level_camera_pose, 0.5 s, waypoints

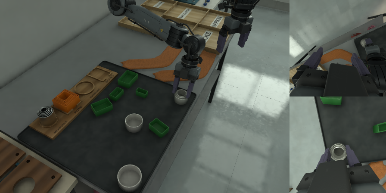R 159 686 712, -16 94 -29, -87 0 49, 51. L 344 513 798, 0 100 0, -92 0 -39, 94. Base. Camera 744, 0 71 71, 100 0 0
R540672428484594471413500549051 L586628449500600500408500461094 B500500500

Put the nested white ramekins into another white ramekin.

R540672428484594471413500549070
